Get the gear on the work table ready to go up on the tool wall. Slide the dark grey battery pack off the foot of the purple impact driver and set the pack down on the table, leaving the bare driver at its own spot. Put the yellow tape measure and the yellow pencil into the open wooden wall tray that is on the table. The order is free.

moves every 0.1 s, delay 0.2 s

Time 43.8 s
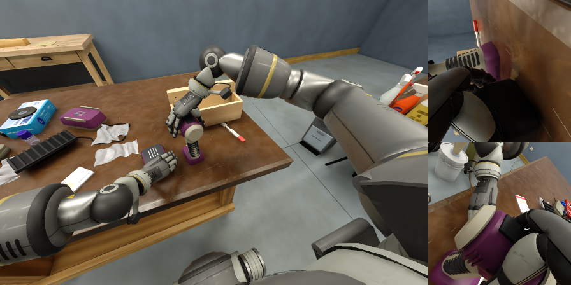C547 R477572340500600502413501451081t513490603i518589604m503588606r489589602l476595581e569541328 L450600322462562569413500451081t513518600i518403600m503403601r489403598l476404579e378550249

R502460502500501500500l500497502e498480503 L499467498
R508463512499506500500l500497502e504479501 L495463500
R516469523499512500500l500497502 L489461503
R523478532500516500500l500497502 L482462506e491468487
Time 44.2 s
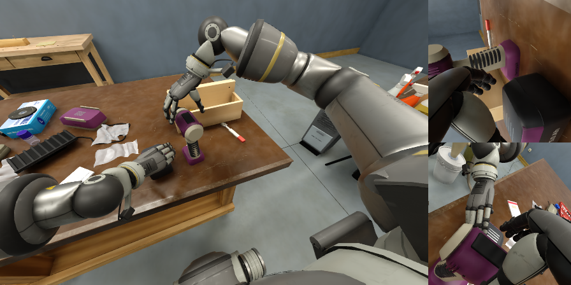C547 R478557341500600502412501452081t513490603i518589604m503588606r489589602l476591584e568535330 L450588322462562569413500451081t512518599i518403600m503403601r489403598l476406581e377544249

R526485537500518500500l500497502 L478463507e491468483
R527488539500519500500 L479467507e493474483
R527490540500519500500 L482473506e495480485
R527489540501519500500 L486480505
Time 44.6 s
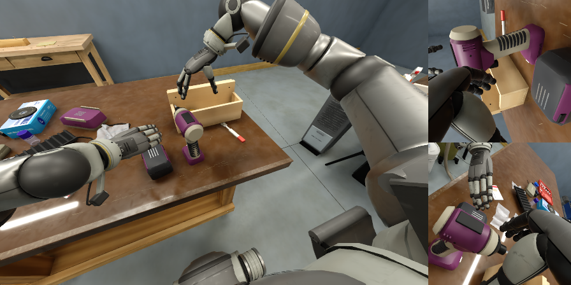C547 R488548355500600501403500475081t513490603i518588605m503588606r489589602l476587586e573530328 L442571324462562569413500451081t512518600i518403600m503403601r489403598l476406581e373531244

R526489538501518500500l500501500 L490486504
R524490535500517500500 L495492502
R521492530500515499500 L498498501
R516493523500511499500
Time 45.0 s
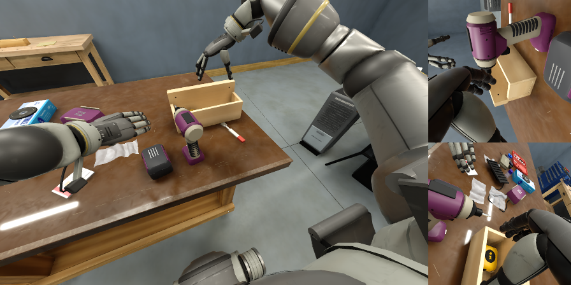C547 R500544372500600501400500503081t513490603i518588605m503588606r489589602l476588586e578527326 L437564326462562569413500451081t512518600i518403600m503403601r489403598l476406581e371525239

R510495516500508500500
R505498508
hold
hold
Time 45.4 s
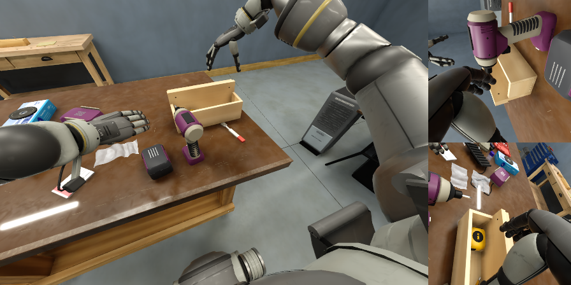C547 R506541381501600500402500518081t513490603i518588605m503588606r489589602l476587587e578525326 L436563326462562569413500451081t512518600i518403600m503403601r489403598l476406581e371524239

hold
hold
hold
hold
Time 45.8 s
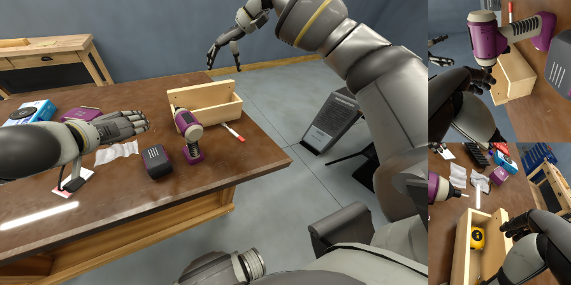C547 R506541381501600501402500518081t513490603i518588605m503588606r489589602l476587587e578525326 L436563326462562569413500451081t512518600i518403600m503403601r489403598l476406581e371524239

hold
hold
hold
hold
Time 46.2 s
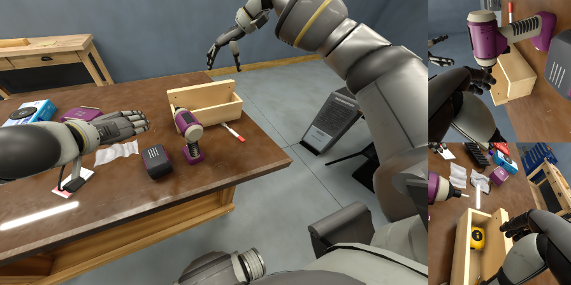C547 R506541381501600501402500518081t513490603i518588605m503588606r489589602l476587587e578525326 L436563326462562569413500451081t512518600i518403600m503403601r489403598l476406581e371524239

done
